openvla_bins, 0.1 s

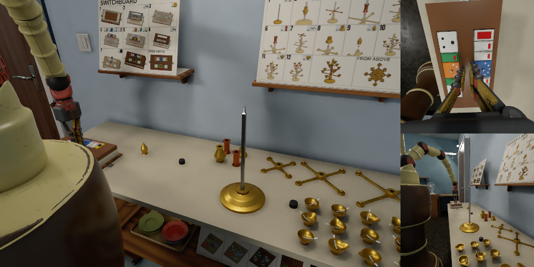R -531 43 1141, 5 89 45, 45 -42 79, 9. Base. Camera 593, -5 -89 -45

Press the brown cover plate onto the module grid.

128 126 127 128 128 128 18 128 128 128
